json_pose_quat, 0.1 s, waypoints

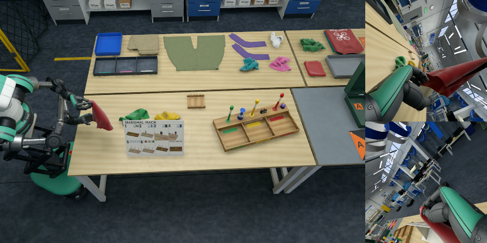R 583 -30 448, 99 -4 -9, -4 -100 0, 0, tips 14 45 123, 21 51 126, 3 46 125, -12 47 122, -28 49 110. L 505 15 168, 65 -70 28, -74 -67 2, 41, tips 15 -19 124, 21 -75 125, 4 -75 125, -12 -75 122, -28 -77 109. Base. Camera 1069 -1027 1725, 5 53 -84, 100 -9 0
{"right": {"position": [0.583, -0.030, 0.448], "rotation": [0.014, 0.739, -0.015, 0.674], "gripper": 0.000, "thumb": [0.014, 0.045, 0.123], "index": [0.021, 0.051, 0.126], "middle": [0.003, 0.046, 0.125], "ring": [-0.012, 0.047, 0.122], "little": [-0.028, 0.049, 0.110]}, "left": {"position": [0.505, 0.015, 0.168], "rotation": [0.328, 0.550, -0.235, 0.731], "gripper": 0.041, "thumb": [0.015, -0.019, 0.124], "index": [0.021, -0.075, 0.125], "middle": [0.004, -0.075, 0.125], "ring": [-0.012, -0.075, 0.122], "little": [-0.028, -0.077, 0.109]}, "base": [0.000, 0.000, 0.000]}

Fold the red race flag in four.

{"right": {"position": [0.583, -0.031, 0.464], "rotation": [0.012, 0.737, -0.017, 0.675], "thumb": [0.020, 0.077, 0.104], "index": [0.019, 0.028, 0.114], "middle": [0.005, 0.037, 0.119], "ring": [-0.012, 0.048, 0.122], "little": [-0.027, 0.049, 0.110]}, "left": {"position": [0.513, 0.004, 0.178], "rotation": [0.353, 0.503, -0.229, 0.755], "gripper": 0.042, "thumb": [0.015, -0.018, 0.124], "index": [0.021, -0.076, 0.125], "ring": [-0.012, -0.076, 0.122], "little": [-0.028, -0.078, 0.109]}}
